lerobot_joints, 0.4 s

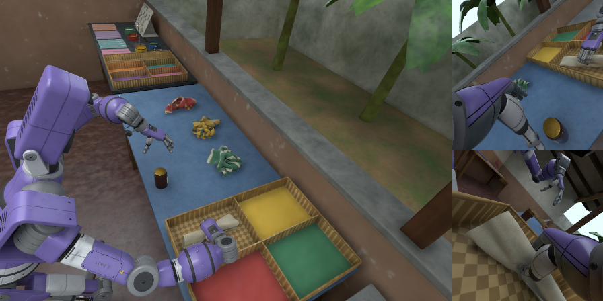R joints 78 33 -27 51 100 -91 -102, 580 -215 33, 16 36 -92, -15 93 34, 7, tips 16 37 124, 21 57 125, 4 60 125, -12 60 122. L joints 112 58 -65 127 68 -83 51, 486 153 233, 0 0 -100, -96 27 0, 96, tips 15 11 123, 21 -105 124, 4 -105 126, -12 -106 122. Torso joints 375. Base. Camera 293 -716 1025, 41 63 -66, 88 -46 11
{"right_j1.pos": 77.8, "right_j2.pos": 32.8, "right_j3.pos": -27.0, "right_j4.pos": 51.2, "right_j5.pos": 99.6, "right_j6.pos": -90.6, "right_j7.pos": -102.3, "right_grip.pos": 7, "right_thumb_x.pos": 16.2, "right_thumb_y.pos": 36.8, "right_thumb_z.pos": 123.8, "right_index_x.pos": 21.1, "right_index_y.pos": 57.3, "right_index_z.pos": 125.0, "right_middle_x.pos": 4.0, "right_middle_y.pos": 60.3, "right_middle_z.pos": 125.3, "right_ring_x.pos": -12.4, "right_ring_y.pos": 60.1, "right_ring_z.pos": 121.7, "left_j1.pos": 111.8, "left_j2.pos": 57.8, "left_j3.pos": -65.2, "left_j4.pos": 127.1, "left_j5.pos": 67.6, "left_j6.pos": -83.4, "left_j7.pos": 51.2, "left_grip.pos": 100, "left_thumb_x.pos": 15.2, "left_thumb_y.pos": 11.2, "left_thumb_z.pos": 123.0, "left_index_x.pos": 21.2, "left_index_y.pos": -105.0, "left_index_z.pos": 124.5, "left_middle_x.pos": 3.6, "left_middle_y.pos": -105.0, "left_middle_z.pos": 125.6, "left_ring_x.pos": -12.5, "left_ring_y.pos": -105.8, "left_ring_z.pos": 121.6, "t1.pos": 375.3, "forward.pos": 0.0, "left.pos": 0.0, "turn_left.pos": 0.0}

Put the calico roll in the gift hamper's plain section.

{"right_j1.pos": 78.0, "right_j2.pos": 32.8, "right_j3.pos": -27.1, "right_j4.pos": 50.7, "right_j5.pos": 99.5, "right_j6.pos": -90.8, "right_j7.pos": -102.4, "right_grip.pos": 0, "right_thumb_x.pos": 16.2, "right_thumb_y.pos": 46.9, "right_thumb_z.pos": 120.8, "right_index_x.pos": 20.2, "right_index_y.pos": 51.2, "right_index_z.pos": 122.8, "right_middle_x.pos": 3.9, "right_middle_y.pos": 56.3, "right_middle_z.pos": 124.3, "right_ring_x.pos": -12.4, "right_ring_y.pos": 58.0, "right_ring_z.pos": 120.7, "left_j1.pos": 111.8, "left_j2.pos": 57.8, "left_j3.pos": -65.2, "left_j4.pos": 127.0, "left_j5.pos": 67.6, "left_j6.pos": -83.4, "left_j7.pos": 51.2, "left_grip.pos": 100, "left_thumb_x.pos": 15.2, "left_thumb_y.pos": 10.8, "left_thumb_z.pos": 124.1, "left_index_x.pos": 21.1, "left_index_y.pos": -105.5, "left_index_z.pos": 125.0, "left_middle_x.pos": 3.7, "left_middle_y.pos": -105.2, "left_middle_z.pos": 125.6, "left_ring_x.pos": -12.3, "left_ring_y.pos": -106.3, "left_ring_z.pos": 121.6, "t1.pos": 375.3, "forward.pos": 0.0, "left.pos": 0.0, "turn_left.pos": 0.0}
